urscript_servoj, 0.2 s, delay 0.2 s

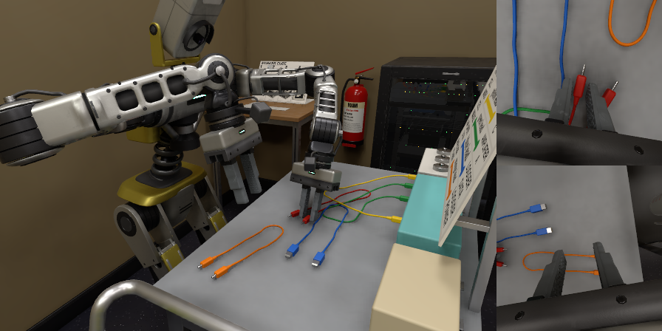R joints 103 67 -85 122 89 -91 55, 414 -262 1028, 29 0 -96, 0 -100 0, 36. L joints 93 18 -106 90 101 -59 -29, 438 -23 868, -4 -29 -96, -99 13 0, 19. Torso joints 381. Base. Camera 701 -727 1292, -49 79 -37, 86 51 -3
servoj([1.7968, 1.1666, -1.4901, 2.1303, 1.5561, -1.5943, 0.9612]) # right
rq_move(171) # right
servoj([1.6194, 0.3094, -1.8562, 1.5725, 1.7675, -1.0346, -0.5098]) # left
rq_move(211) # left
set_torso([0.381])
set_base([0.000, 0.000, 0.0000])

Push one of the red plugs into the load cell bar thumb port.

servoj([1.6303, 0.3130, -1.8471, 1.5784, 1.7753, -1.0467, -0.5076]) # left
rq_move(255) # left
set_base([0.000, 0.000, 0.0001])
